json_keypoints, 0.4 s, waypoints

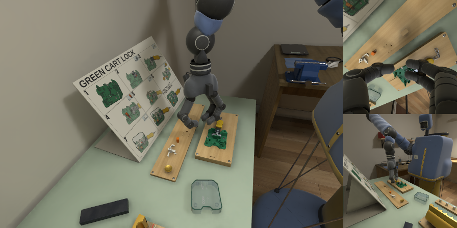R 562 78 61, -5 13 -99, -71 -70 -6, 24, tips 0 -24 159, 15 22 160, -15 22 160. Camera 487 543 475, 28 -74 -62, -95 -30 -8
{"arm": {"points": [568.3, 61.7, 179.6, 577.6, 93.3, 62.1, 546.4, 62.4, 59.6], "thumb": [0.0, -24.0, 158.9], "index": [15.2, 22.4, 160.3], "middle": [-15.2, 22.5, 160.1]}}

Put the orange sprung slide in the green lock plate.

{"arm": {"points": [606.6, 98.4, 175.5, 610.8, 135.3, 59.2, 602.3, 92.5, 53.7], "thumb": [0.0, -24.1, 158.8], "index": [15.2, 22.4, 160.2], "middle": [-15.2, 22.0, 160.1]}}
